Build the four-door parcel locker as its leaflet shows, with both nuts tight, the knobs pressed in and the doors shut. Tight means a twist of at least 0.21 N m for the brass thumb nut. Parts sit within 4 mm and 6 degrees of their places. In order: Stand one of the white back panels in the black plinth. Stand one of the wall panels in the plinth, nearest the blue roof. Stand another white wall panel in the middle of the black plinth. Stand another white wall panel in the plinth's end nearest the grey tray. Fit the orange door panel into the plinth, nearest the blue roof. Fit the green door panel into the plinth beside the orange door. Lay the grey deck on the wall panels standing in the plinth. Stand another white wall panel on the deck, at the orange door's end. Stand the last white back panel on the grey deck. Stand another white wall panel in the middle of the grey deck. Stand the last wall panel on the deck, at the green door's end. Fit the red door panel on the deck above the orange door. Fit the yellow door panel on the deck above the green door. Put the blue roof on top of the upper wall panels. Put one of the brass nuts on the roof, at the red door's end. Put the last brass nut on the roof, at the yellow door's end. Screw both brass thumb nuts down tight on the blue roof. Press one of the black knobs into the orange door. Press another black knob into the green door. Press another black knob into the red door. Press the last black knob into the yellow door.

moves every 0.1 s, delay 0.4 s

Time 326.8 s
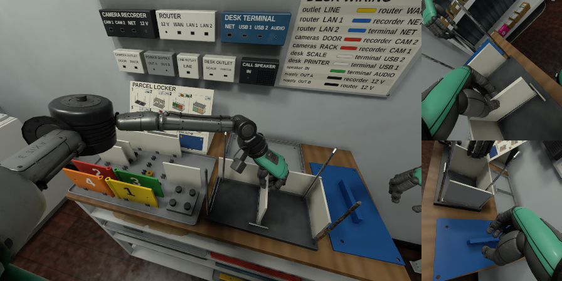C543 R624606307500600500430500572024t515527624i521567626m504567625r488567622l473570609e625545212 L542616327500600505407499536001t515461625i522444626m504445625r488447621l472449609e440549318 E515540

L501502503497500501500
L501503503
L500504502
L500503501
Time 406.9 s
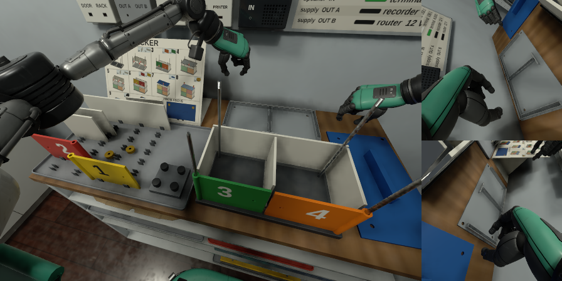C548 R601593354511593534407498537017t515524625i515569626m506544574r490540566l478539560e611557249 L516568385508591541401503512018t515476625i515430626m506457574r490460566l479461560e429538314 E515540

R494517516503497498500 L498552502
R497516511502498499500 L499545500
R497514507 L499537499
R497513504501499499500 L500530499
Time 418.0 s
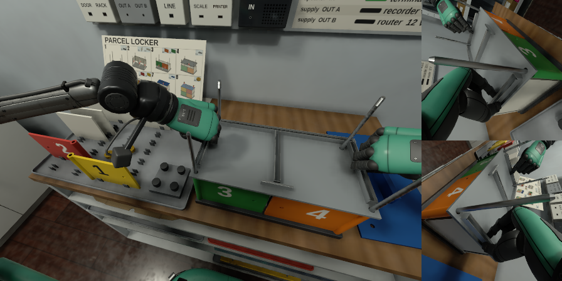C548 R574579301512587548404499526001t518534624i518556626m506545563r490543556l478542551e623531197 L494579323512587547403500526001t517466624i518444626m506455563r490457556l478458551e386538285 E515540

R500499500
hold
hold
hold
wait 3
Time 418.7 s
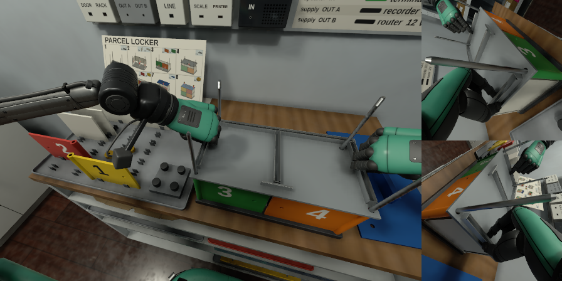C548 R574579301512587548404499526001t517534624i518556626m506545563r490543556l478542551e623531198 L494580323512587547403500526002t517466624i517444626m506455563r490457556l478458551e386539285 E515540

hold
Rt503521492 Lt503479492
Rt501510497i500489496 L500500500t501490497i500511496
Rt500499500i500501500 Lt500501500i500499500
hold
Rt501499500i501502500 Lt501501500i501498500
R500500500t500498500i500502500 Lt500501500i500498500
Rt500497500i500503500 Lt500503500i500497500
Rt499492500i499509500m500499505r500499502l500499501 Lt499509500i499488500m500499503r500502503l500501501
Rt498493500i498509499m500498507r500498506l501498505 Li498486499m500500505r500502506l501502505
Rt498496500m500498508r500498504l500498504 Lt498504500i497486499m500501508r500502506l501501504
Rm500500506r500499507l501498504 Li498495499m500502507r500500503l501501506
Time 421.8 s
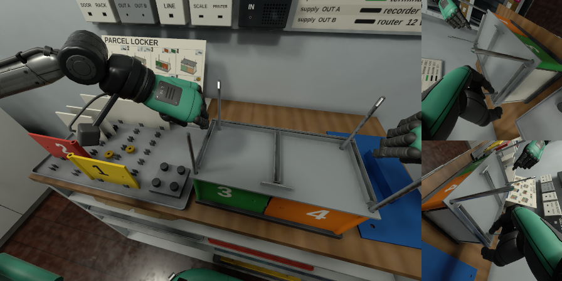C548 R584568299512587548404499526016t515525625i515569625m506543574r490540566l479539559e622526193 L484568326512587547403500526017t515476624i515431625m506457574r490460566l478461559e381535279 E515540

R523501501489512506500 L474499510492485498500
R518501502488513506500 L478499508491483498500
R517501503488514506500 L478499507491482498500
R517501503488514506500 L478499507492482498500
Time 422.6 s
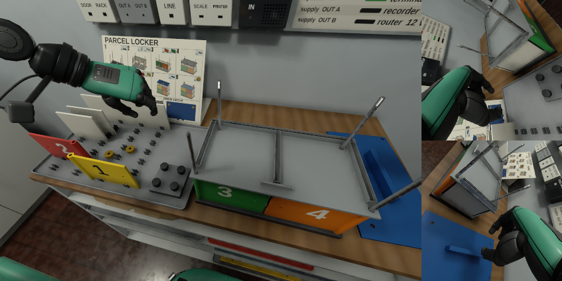C548 R611568295510596527413496548016t515525625i515569625m506543574r490540566l479539559e621524190 L455565334504593536400506495017t515476624i515431625m506457574r490460566l478461559e373530258 E515540

R512502503492510504500 L478498510492482498500
R510501503494507503500 L479499509491483497500
R508501502495505502500 L479499508491483497500
R505501501497504501500 L480498508492483498500
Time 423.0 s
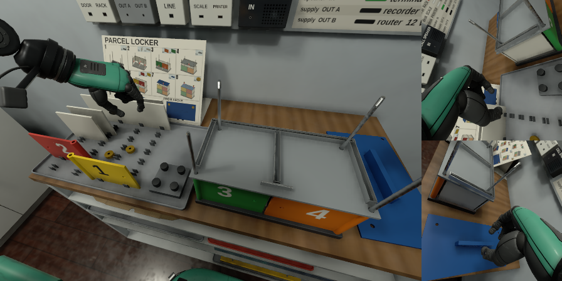C548 R617569296504599509423497564016t515525625i515569625m506543574r490540566l479539559e623529196 L447565337499597524405507471017t515476624i515431625m506457574r490460566l478461559e373529255 E515540

L481499507493484499500
R500500500500500500500 L482499505493486499500
L484499504494488498500
L488499504496491499500
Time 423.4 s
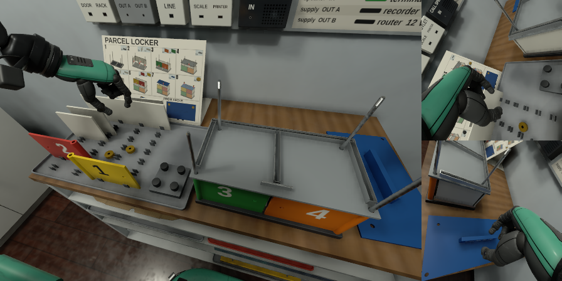C548 R621570296500600500430500571016t515525625i515569625m506543574r490540566l479539559e624533200 L438565341499599512415505448017t515476624i515431625m506457574r490460566l478461559e373529254 E515540

L491500503497493499500
L494500502498495500500
hold
hold
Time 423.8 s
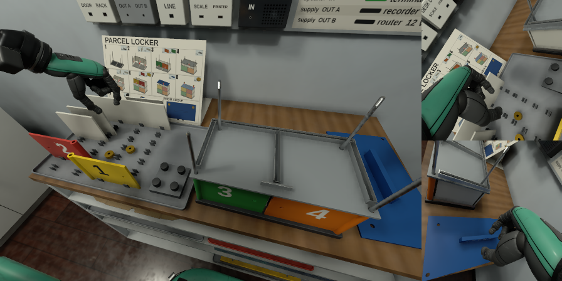C548 R621570296500600500430500572016t515525625i515569625m506543574r490540566l479539559e624533201 L431565342500600502427501432017t515476624i515431625m506457574r490460566l478461559e373529254 E515540

hold
Lt500501501i500498501m500500502
Lt499509502i500489502m499499512r500501505l500501501
Lt499522502i502477502m498484536r499500526l501503516
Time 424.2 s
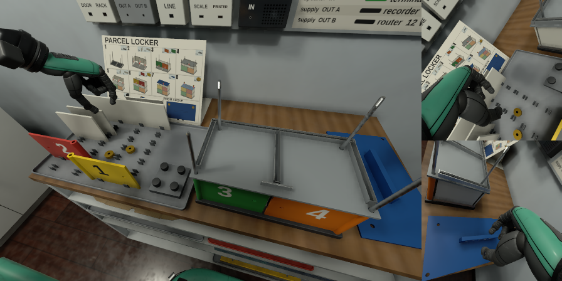C548 R621570296500600500430500572016t515525625i515569625m506543574r490540566l479539559e624533201 L429565343500600500431500428017t515476624i515431625m506457574r490460566l478461559e373528254 E515540

Lt500531499i502471499m498453547r497470552l499489540
Lt501527497i505477497m499441536r496437548l494455546
Li505487497m500454514r498435526l490435526
Lr500466504l492447503
Lm500492499r501487498l500478494
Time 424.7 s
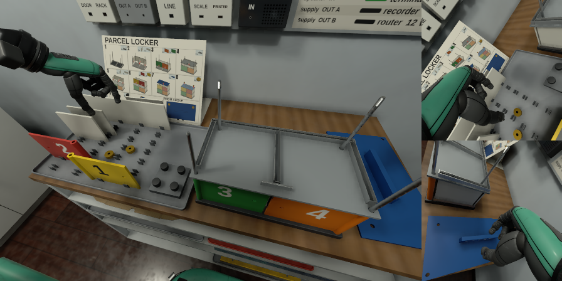C548 R621570296500600500430500572016t515525625i515569625m506543574r490540566l479539559e624533201 L429565343500600500431500428044t514491627i516412628m505451600r490462583l479464569e373528254 E515540

Li500501500m499500500r500498499l502495497
L500501505500498500500t500494501i500506501m500507500r500504500l502506503
L502504513500496500500t500489501i500511501m500512500r500512500l500509504
L504507524500492500500t500485501i500514500m500512500r500512500l500512503
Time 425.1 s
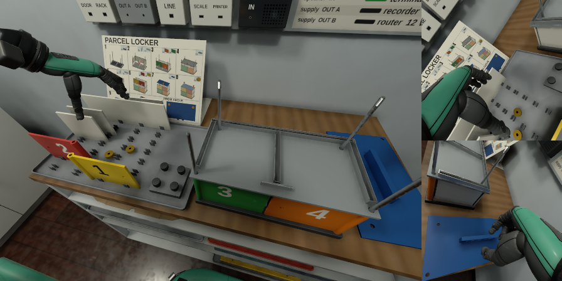C548 R621570296500600500430500572016t515525625i515569625m506543574r490540566l479539559e624533201 L429565343500600500431500428096t515512623i521395624m504396625r487398622l470400605e373528254 E515540

L505509532500489500500t500487500i500512500m500512500r500511500l500511502
L507511538500487500500t499488500i500511500m500512500r500512500l500511500
L508513543500485500500t499487500i500513500m500512500r500512500l500511500
L509515546501485500500t500487500i500512500m500512500r500512500l500511500
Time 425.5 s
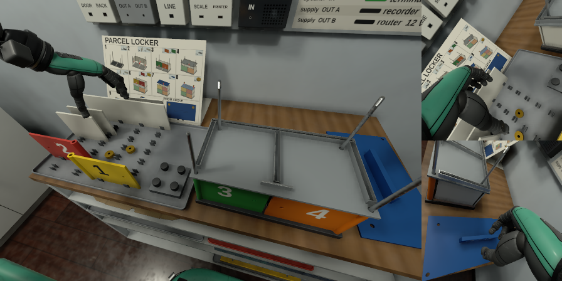C548 R621570296500600500430500572016t515525625i515569625m506543574r490540566l479539559e624533201 L430566347500600500433500425084t516504624i521404626m504404625r487404622l473408608e373529256 E515540

L509515547501485500500t500489500i500512500m500512500r500512500l500512500
L508515544501486500500t500490500i500512500m500512500r500512500l500511500
L507516539501487500500t500491500i500512500m500512500r500512500l500507500
L505515530501489501500t500490500i500511500m500512500r500511500l500505500e515507522
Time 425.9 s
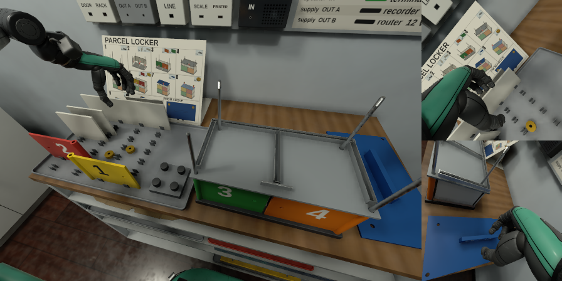C548 R621570296500600500430500572016t515525625i515569625m506543574r490540566l479539559e624533201 L432571362500600499449499414053t515488624i521420625m504419625r487419622l473423609e376532269 E515540

L504513522501490501500t500489500i500506500m500505500r500506500l500503500e511503515
L502511514501493500500t500496500i500504500m500504500r500504500
L501512508501496500500t500496500
R500499500 L500509504t500497499i500503499m500503499
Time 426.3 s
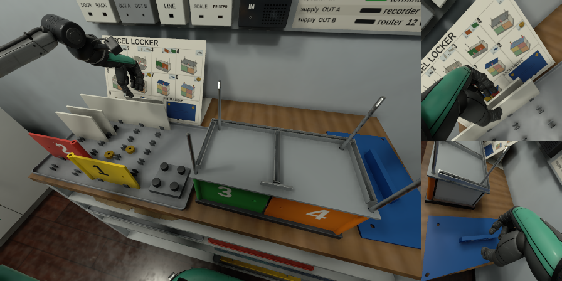C548 R621570296500600500430500572016t515525625i515569625m506543574r490540566l479539559e624533201 L436577379501600499465499406025t515475625i521435626m504434626r487434622l473436609e384538283 E515540

Lt501491497i500505498m500503499
Lt500499500i500499500m500501500
Lt500501501i500498501m500499501
hold
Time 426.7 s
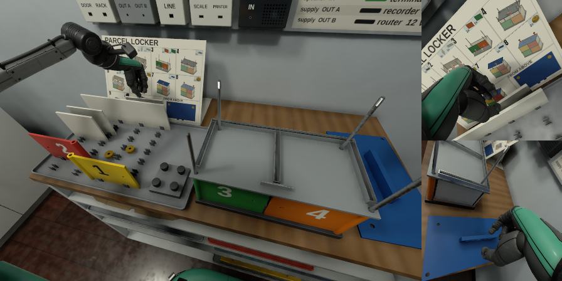C548 R621570296500600500430500572016t515525625i515569625m506543574r490540566l479539559e624533201 L437582385500600499474500404013t515468625i521440626m504440626r487440622l473438609e388539288 E515540

L499501501m500499500
L499503502
L499504502
L499504501
L499504501
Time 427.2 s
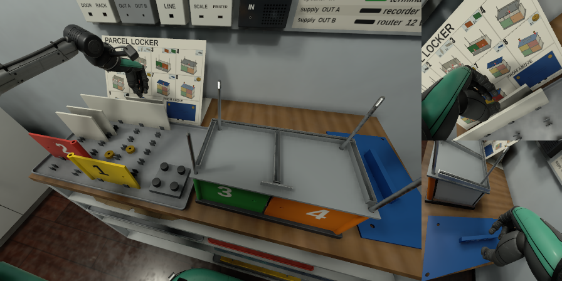C548 R621570296500600500430500572016t515525625i515569625m506543574r490540566l479539559e624533201 L437583385500600500474500404010t515466624i521441626m504441626r487440622l473438609e388540288 E515540

L499504500
L499504500
L499503500
hold
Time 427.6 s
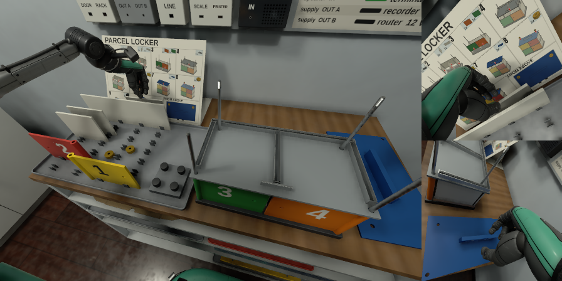C548 R621570296500600500430500572016t515525625i515569625m506543574r490540566l479539559e624533201 L436584386500600500473500404010t515466625i521441626m504440625r487440622l473438609e388540288 E515540

L500501500
L500501500
L500501500
L500501499
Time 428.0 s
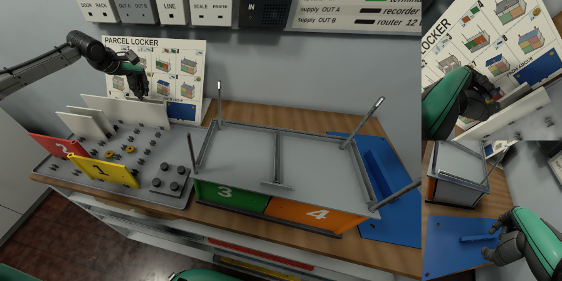C548 R621570296500600500430500572016t515525625i515569625m506543574r490540566l479539559e624533201 L436586386500600500474500404010t515466625i521441626m504440625r487440622l473438609e388541288 E515540

L500501499
L500501500
L500502502
L501502503
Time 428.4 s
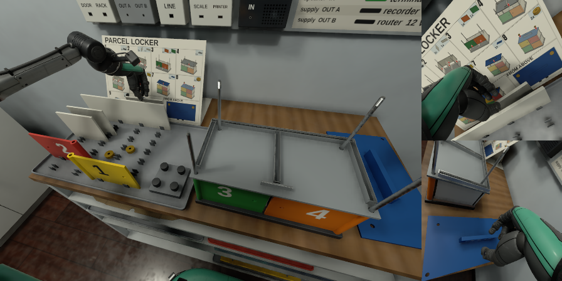C548 R621570296500600500430500572016t515525625i515569625m506543574r490540566l479539559e624533201 L436586386500600500474500404010t515466625i521441626m504440625r487440622l473438609e388541288 E515540

L501503502
L501502502
L500503502
L500502502
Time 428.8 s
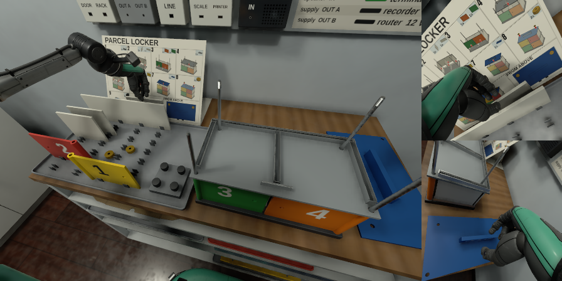C548 R621570296500600500430500572016t515525625i515569625m506543574r490540566l479539559e624533201 L436587386500600500474500404010t515466625i521441626m504440625r487440622l473438609e388541288 E515540

L500503502
L500502501
hold
hold
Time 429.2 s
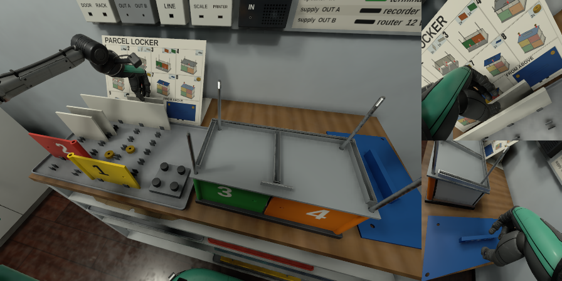C548 R621570296500600500430500572016t515525625i515569625m506543574r490540566l479539559e624533201 L436588387500600500474500404010t515466625i521441626m504440625r487440622l473438609e389541289 E515540

Lt500499500i500502500m500501500r500501500l500501500
Lt500494500i500506500m500505500r500506500l500505500
Ll500505500
L500500500t500495500i500507500m500505500r500506500l500506500
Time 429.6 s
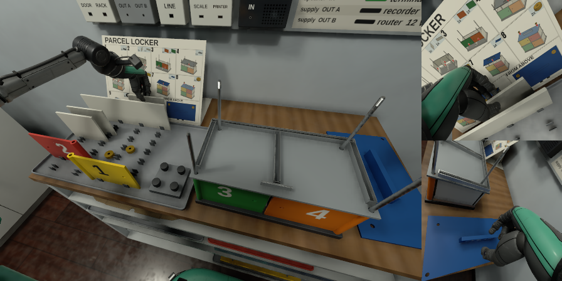C548 R621570296500600500430500572016t515525625i515569625m506543574r490540566l479539559e624533201 L436589387500600500474500404010t515466625i521441626m504440625r487440622l473438609e389542290 E515540

Lt500500499i500502499m500506499r500505500l500505500
Lt501493498i499505498m500501499r500506499l500506500
Lt501487496i499506497m500501499r500502499
Lt502481494i500505497m500500499r500502499
Li500504498m500502499
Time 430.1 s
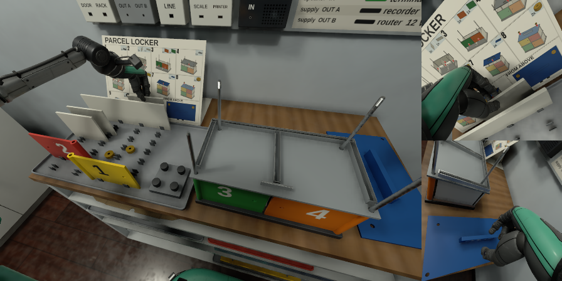C548 R621570296500600500430500572016t515525625i515569625m506543574r490540566l479539559e624533201 L436589387500600500474500404003t515463625i521445627m504445626r487445622l472443609e389542290 E515540

Lt501484495i500504498r501502499
Lt501484494i499504497
hold
L500501500
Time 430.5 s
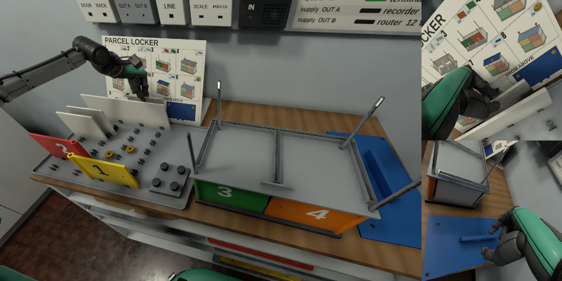C548 R621570297500600500430500572016t515525625i515569625m506543574r490540566l479539559e624533201 L436589387500600500474500404001t515464625i521448626m504446625r487448622l472449609e389542290 E515540

Li500510496r500501499
hold
hold
L500489500
L500477500
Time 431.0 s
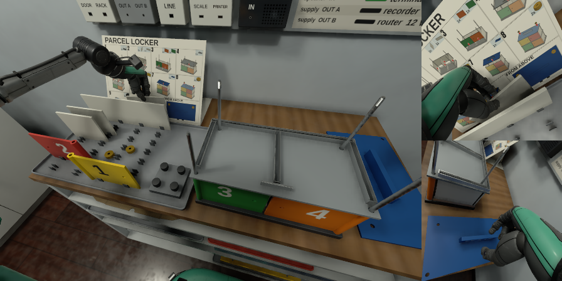C548 R621570296500600500430500572016t515525625i515569625m506543574r490540566l479539559e624533201 L436589387500600500474500404001t516461624i521444626m504446625r488448622l472449609e389542289 E515540

L500464500
L500457500
L500450500m501503498
L500445499t500487496
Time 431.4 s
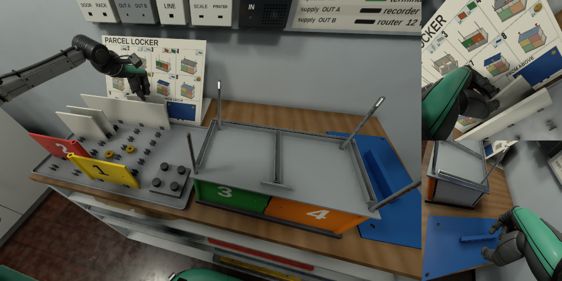C548 R621570296500600500430500572016t515525625i515569625m506543574r490540566l479539559e624533201 L436587387500600500474500404001t516461624i522444626m504446625r487447622l472449609e389542289 E515540

L500442499e506486507
L500441500e509483510
L499441500
L500441499
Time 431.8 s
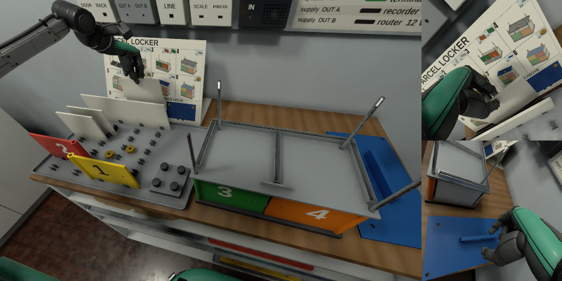C548 R621570296500600500430500572016t515525625i515569625m506543574r490540566l479539559e624533201 L436569388500600500474500404001t516461624i522444626m504446625r487447622l472449609e390538291 E515540

L501441500
L502441500
L507442497
L514447492501501501500e518474510
